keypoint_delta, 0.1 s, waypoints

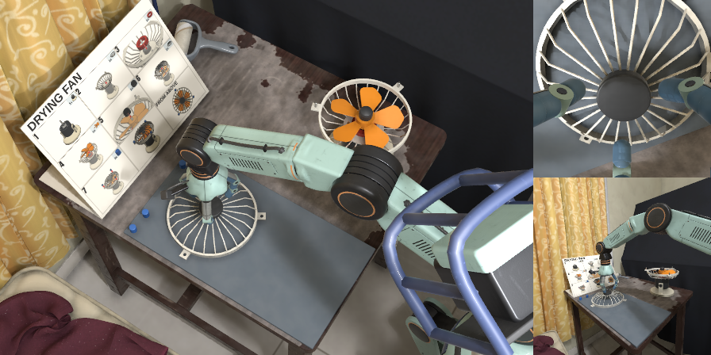R -150 1580 799, 0 100 0, 2 0 100, 69, tips 0 -43 146, 37 21 146, -37 21 146. Base. Camera 1664, -2 88 48, 100 2 0

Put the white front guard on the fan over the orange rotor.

R500517501499500494497501503t500500500i500500500m500500500 B500500500
